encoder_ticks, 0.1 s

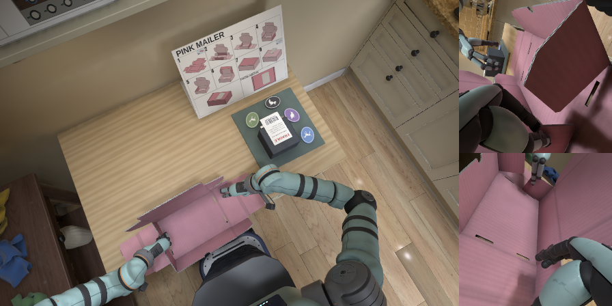R joints 24 47 -36 119 84 -80 8, 365 -135 944, -1 -3 -100, 38 93 -3, 81, tips 13 -11 103, 18 89 104, 3 90 105. L joints 85 64 -130 127 -23 -29 78, 352 168 919, 47 1 -88, -4 100 -1, 0, tips 12 -34 104, 14 -42 105, 5 -38 53. Torso joints 350. Base. Camera 262 -54 1940, 24 -12 -96, -45 -89 0
2325,2583,1641,3403,3005,1138,2133,81,13,-11,103,18,89,104,3,90,105,3018,2776,569,3488,1791,1720,2933,0,12,-34,104,14,-42,105,5,-38,53,350,0,0,2048

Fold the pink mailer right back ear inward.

2329,2612,1663,3345,3122,1134,1973,81,12,-11,103,18,89,104,3,89,106,3007,2766,573,3471,1786,1728,2936,0,19,-70,80,23,-7,77,5,-38,53,350,0,0,2048
